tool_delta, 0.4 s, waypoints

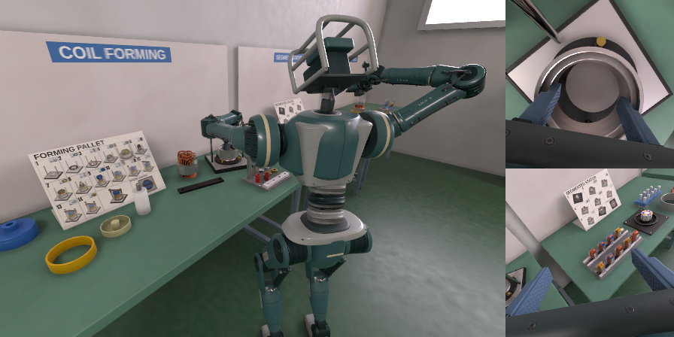R 476 155 1218, -20 47 86, 97 0 23, 110. L -136 500 1300, -22 97 11, 43 -1 90, 77. Base. Camera 599, 1 43 90, 100 -2 0

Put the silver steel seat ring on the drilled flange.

R500501498500500500500 L506509514500501500533 B500500500
